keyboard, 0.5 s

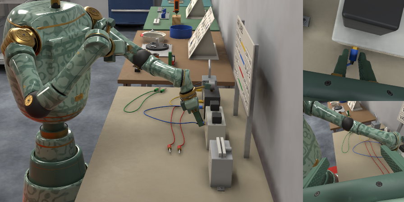R -120 462 1619, 27 40 88, 96 -13 -23, 110. L 203 799 1755, 40 92 -2, -6 0 -100, 22. Base. Camera 851, 0 37 93, 100 0 0

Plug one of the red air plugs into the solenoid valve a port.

L> a22 r42 w12 z8
